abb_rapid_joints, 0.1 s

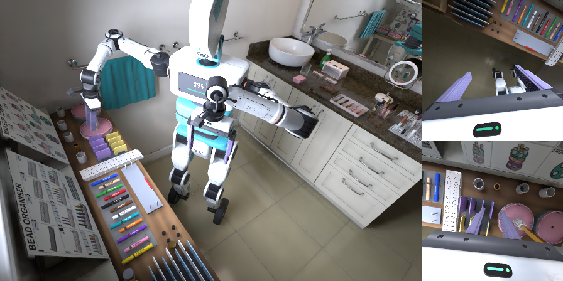R joints 67 104 -77 124 -100 71 51, 329 -487 143, 18 -9 -98, -47 -88 0, 43. L joints 109 40 -80 103 111 -108 68, 408 168 353, 0 0 -100, 0 -100 0, 128. Torso joints 402. Base. Camera 965 352 961, -70 -22 -68, -40 91 10
T_ROB_R: MoveAbsJ [67.2,104.3,-77.1,124.1,-99.9,71.4,50.8], vmax, fine, tool0;
T_ROB_R: g_MoveTo 43.0;
T_ROB_L: MoveAbsJ [109.4,39.8,-79.6,103.5,110.7,-108.0,68.4], vmax, fine, tool0;
T_ROB_L: g_MoveTo 128.0;
Set_torso [401.6];
Set_base [0.0,0.0,0.0];

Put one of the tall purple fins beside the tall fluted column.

T_ROB_R: MoveAbsJ [64.7,102.5,-79.9,123.4,-103.7,67.6,55.1], vmax, fine, tool0;
T_ROB_L: MoveAbsJ [109.4,39.8,-79.6,103.4,110.7,-108.0,68.4], vmax, fine, tool0;
